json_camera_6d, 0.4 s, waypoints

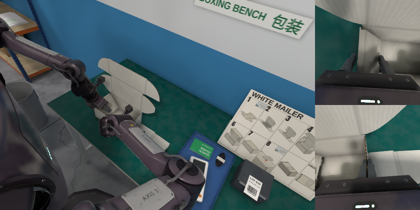R -113 98 831, 34 8 94, 81 48 -33, 2. L -277 10 886, 15 40 91, 81 48 -34, 62. Base. Camera 732, 9 -67 -74
{"right": {"position": [-0.113, 0.098, 0.831], "rotation": [0.477, -0.874, -0.093, 0.812, 0.479, -0.334], "gripper": 0.002}, "left": {"position": [-0.277, 0.010, 0.886], "rotation": [0.572, -0.782, 0.250, 0.808, 0.482, -0.340], "gripper": 0.062}, "base": [0.000, 0.000, 0.000]}

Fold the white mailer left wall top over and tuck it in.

{"right": {"position": [-0.113, 0.098, 0.832], "rotation": [0.480, -0.873, -0.089, 0.811, 0.480, -0.335], "gripper": 0.001}, "left": {"position": [-0.289, 0.004, 0.898], "rotation": [0.573, -0.774, 0.268, 0.808, 0.482, -0.338], "gripper": 0.062}, "base": [0.000, 0.000, 0.000]}
